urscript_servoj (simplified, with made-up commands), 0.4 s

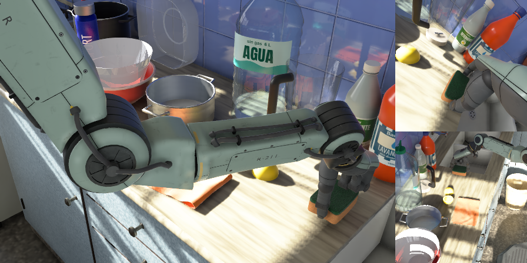R joints 26 15 73 20 -56 -35, 636 -183 52, 0 0 -100, 100 5 0, 53, tips 20 7 149, 20 105 150, 8 54 78, -13 50 70. Torso joints 831. Camera -19 -455 643, 58 59 -55, 71 -70 0
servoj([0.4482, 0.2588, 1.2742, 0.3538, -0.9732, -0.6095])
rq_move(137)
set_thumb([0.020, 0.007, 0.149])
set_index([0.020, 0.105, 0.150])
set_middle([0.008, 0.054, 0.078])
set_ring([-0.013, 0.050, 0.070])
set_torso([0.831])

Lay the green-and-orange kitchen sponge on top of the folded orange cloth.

servoj([0.3389, 0.1187, 1.5645, 0.2660, -1.0922, -0.4419])
rq_move(173)
set_thumb([0.020, 0.012, 0.149])
set_index([0.019, 0.101, 0.150])
set_middle([0.008, 0.054, 0.079])
set_ring([-0.013, 0.051, 0.071])
